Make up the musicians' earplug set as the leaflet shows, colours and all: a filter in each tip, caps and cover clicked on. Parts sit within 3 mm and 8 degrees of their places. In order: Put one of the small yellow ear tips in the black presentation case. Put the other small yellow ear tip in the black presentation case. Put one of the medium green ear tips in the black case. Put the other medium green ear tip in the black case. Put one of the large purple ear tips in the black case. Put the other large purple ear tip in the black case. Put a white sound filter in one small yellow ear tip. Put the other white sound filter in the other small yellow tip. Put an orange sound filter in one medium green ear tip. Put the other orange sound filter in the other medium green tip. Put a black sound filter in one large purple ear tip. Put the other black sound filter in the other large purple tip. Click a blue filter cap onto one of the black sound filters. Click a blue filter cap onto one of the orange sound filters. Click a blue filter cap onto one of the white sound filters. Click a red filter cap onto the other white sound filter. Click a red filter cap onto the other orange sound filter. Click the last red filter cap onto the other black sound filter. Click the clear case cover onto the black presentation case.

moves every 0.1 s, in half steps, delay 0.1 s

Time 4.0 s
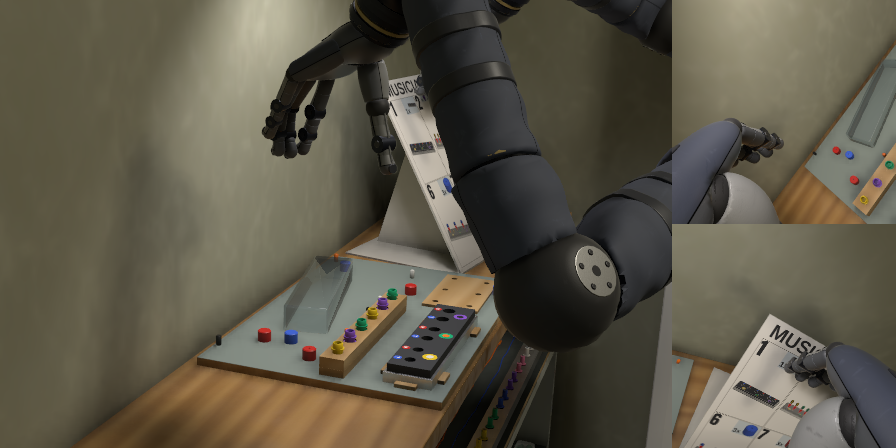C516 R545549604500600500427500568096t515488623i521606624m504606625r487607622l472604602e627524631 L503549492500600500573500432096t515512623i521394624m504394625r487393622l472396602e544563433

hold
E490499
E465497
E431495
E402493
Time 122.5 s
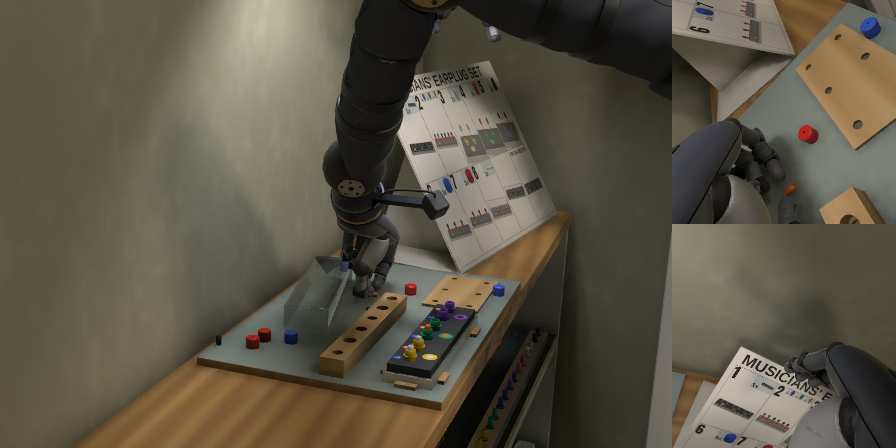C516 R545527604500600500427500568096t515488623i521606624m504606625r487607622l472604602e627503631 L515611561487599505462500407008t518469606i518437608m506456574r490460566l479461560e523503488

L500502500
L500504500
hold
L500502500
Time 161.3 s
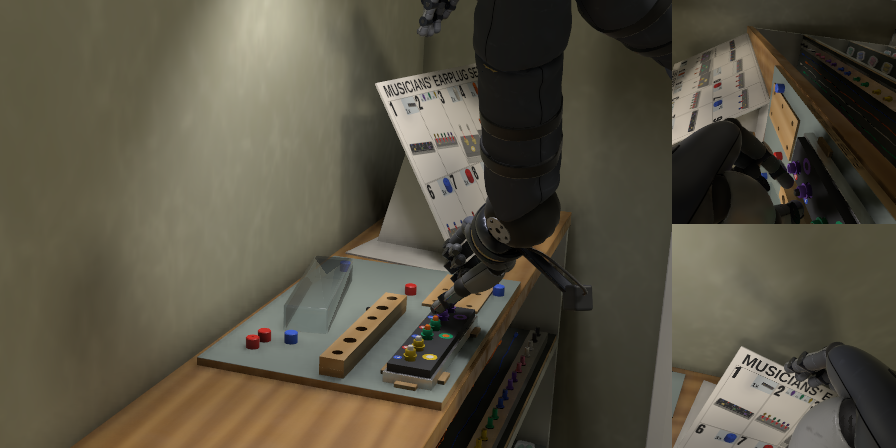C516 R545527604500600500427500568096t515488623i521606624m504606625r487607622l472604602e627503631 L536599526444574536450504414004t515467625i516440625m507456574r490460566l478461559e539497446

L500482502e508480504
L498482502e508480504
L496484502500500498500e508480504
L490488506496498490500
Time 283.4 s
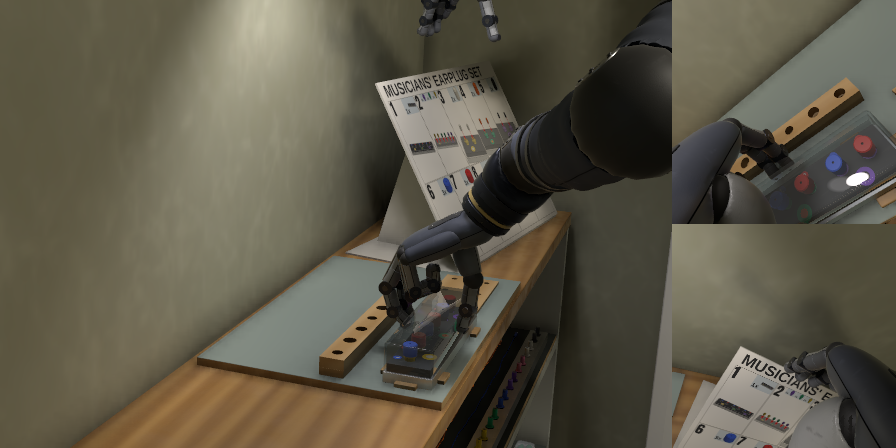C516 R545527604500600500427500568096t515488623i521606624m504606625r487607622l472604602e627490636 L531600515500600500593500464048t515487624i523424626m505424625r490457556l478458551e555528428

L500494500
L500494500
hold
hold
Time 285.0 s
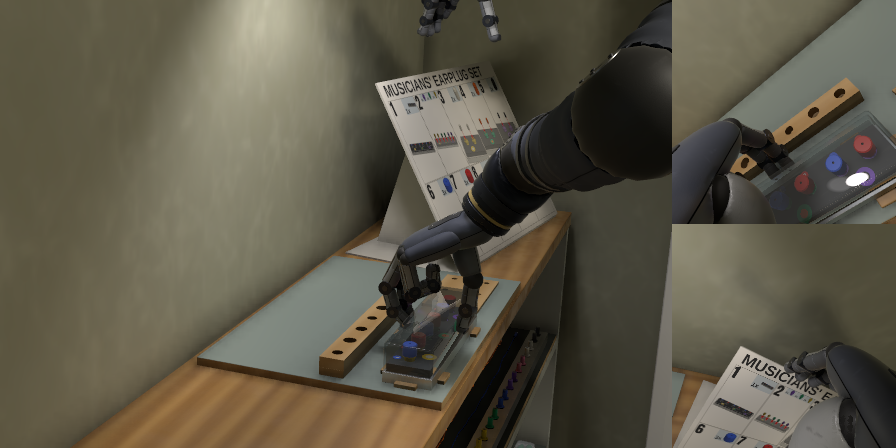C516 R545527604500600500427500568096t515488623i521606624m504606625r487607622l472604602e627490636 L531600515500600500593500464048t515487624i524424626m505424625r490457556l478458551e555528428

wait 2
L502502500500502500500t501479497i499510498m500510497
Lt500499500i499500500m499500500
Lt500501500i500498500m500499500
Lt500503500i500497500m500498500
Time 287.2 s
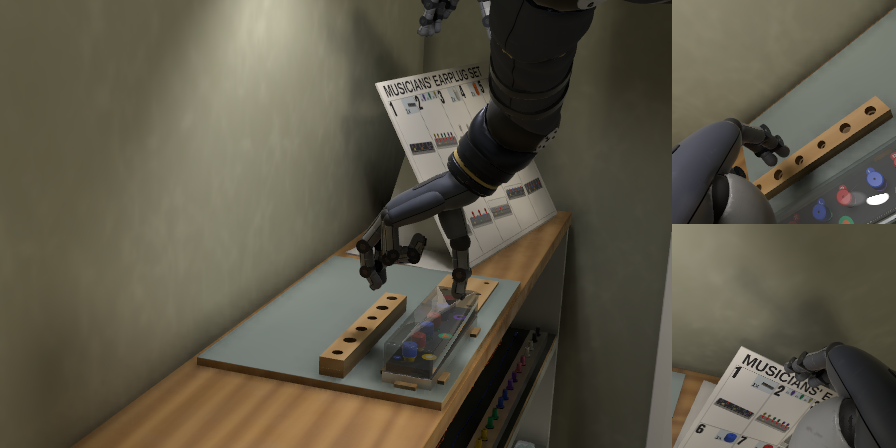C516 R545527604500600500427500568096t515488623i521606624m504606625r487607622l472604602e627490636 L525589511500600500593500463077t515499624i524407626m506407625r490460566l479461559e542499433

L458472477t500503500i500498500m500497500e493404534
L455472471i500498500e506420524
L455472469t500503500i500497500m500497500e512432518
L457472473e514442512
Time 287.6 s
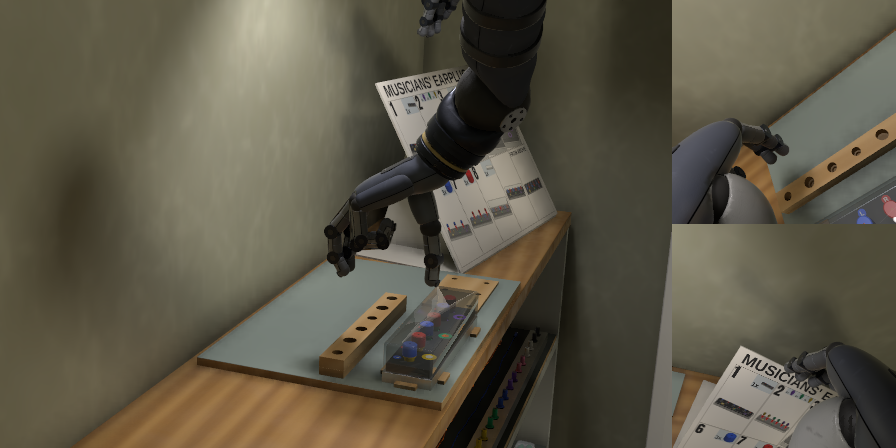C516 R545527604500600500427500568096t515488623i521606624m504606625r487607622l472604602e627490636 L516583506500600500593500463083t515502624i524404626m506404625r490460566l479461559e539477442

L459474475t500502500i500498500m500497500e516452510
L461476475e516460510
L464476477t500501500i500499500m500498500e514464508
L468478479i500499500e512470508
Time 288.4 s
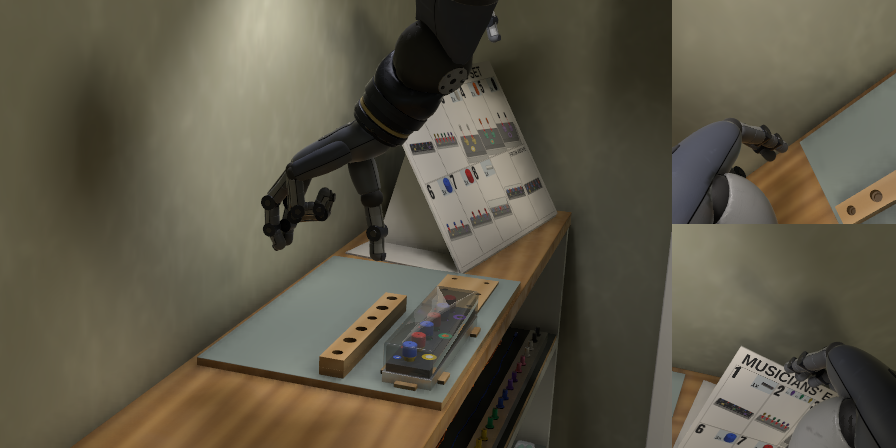C516 R545527604500600500427500568096t515488623i521606624m504606625r487607622l472604602e627490636 L500573496500600500593500463090t515505624i524401626m506401625r490460566l479461559e545460446

hold
hold
hold
hold
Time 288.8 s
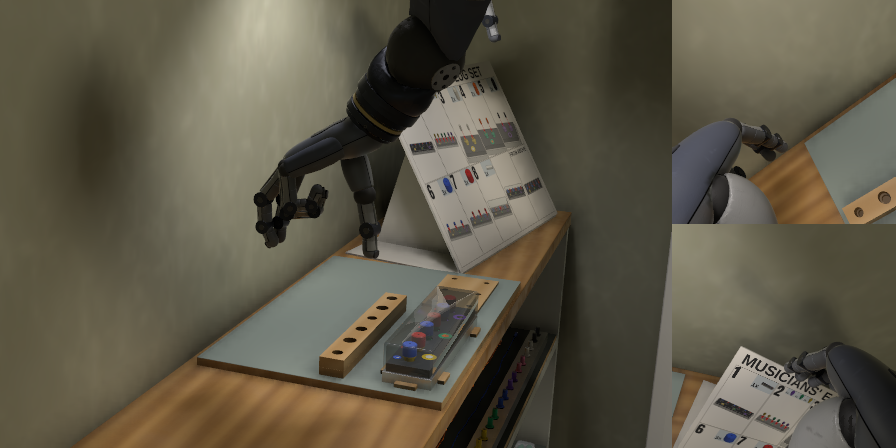C516 R545527604500600500427500568096t515488623i521606624m504606625r487607622l472604602e627490636 L499573495500600500593500463090t515505624i524401626m506401625r490460566l479461559e545459446

hold
hold
hold
hold
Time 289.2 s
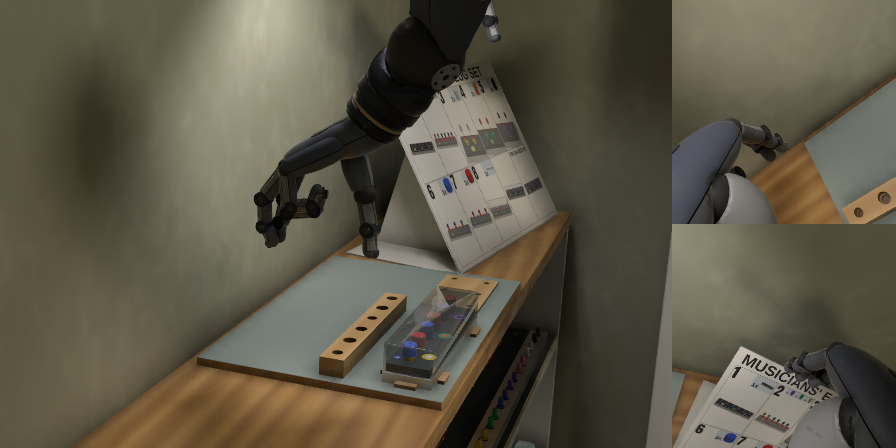C516 R545527604500600500427500568096t515488623i521606624m504606625r487607622l472604602e627490636 L499573496500600500593500463090t515505624i524401626m506401625r490460566l479461559e545459446

hold
hold
hold
hold
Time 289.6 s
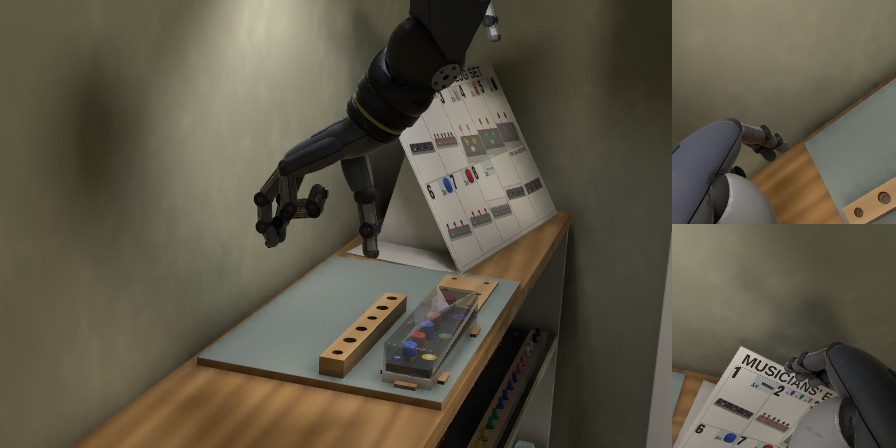C516 R545527604500600500427500568096t515488623i521606624m504606625r487607622l472604602e627490636 L499573496500600500593500463090t515505624i524401626m506401625r490460566l479461559e545459446

done
